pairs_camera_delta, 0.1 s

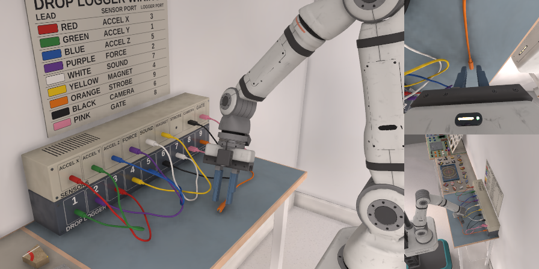R 48 149 907, -16 99 -1, 92 15 -37, 23. Camera 1340, 0 -92 -39

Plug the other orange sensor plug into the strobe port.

position x=+0 y=+13 z=+6 rotation rx=+0.1 ry=-0.2 rz=-0.1
